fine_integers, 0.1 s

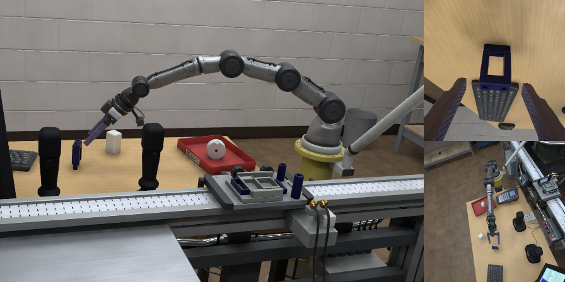R 742 -202 111, 59 -21 -78, 34 94 0, 71. Camera 1083 1571 842, -37 -85 -37, -93 35 12
74202,-20162,11062,4242,24400,-1475,7094

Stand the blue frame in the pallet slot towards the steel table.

74775,-20333,10284,4218,24284,-1512,7094
